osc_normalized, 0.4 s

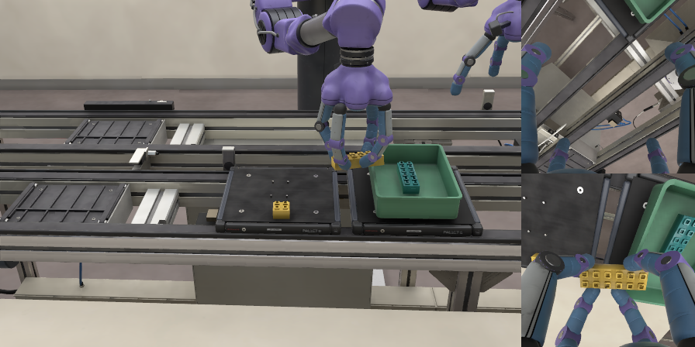R 754 -280 134, 9 -2 -100, 83 56 6, 44, tips 0 -40 182, 41 2 179, -3 23 177, -28 -3 179. L 733 87 210, 0 0 -100, -37 -93 0, 195, tips 0 110 179, 110 0 179, 0 -110 179, -110 0 179. Camera 1652 -776 652, -83 28 -48, 34 94 -3

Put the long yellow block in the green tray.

[0.134, 0.232, 0.006, -0.005, -0.033, -0.136, 0.71, 0.000, -0.005, -0.014, -0.024, -0.094, 0.004, -0.017, 0.054, 0.030, -0.037, 0.072, 0.025, 0.000, 0.000, 0.000, 0.000, 0.000, 0.000, -1.00, 0.000, 0.000, 0.000, 0.000, 0.000, 0.000, 0.000, 0.000, 0.000, 0.000, 0.000, 0.000]
